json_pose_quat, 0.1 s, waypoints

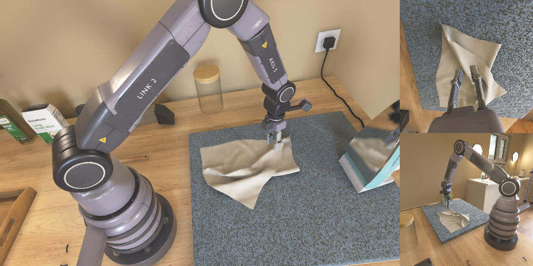R 416 176 93, 1 1 -100, 41 -91 0, 18. Camera 249 -287 651, -6 70 -71, 99 -6 -15
{"arm": {"position": [0.416, 0.176, 0.093], "rotation": [0.003, -0.978, -0.210, -0.007], "gripper": 0.018}}

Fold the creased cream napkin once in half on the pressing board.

{"arm": {"position": [0.353, 0.101, 0.101], "rotation": [-0.001, -0.953, -0.304, -0.007]}}
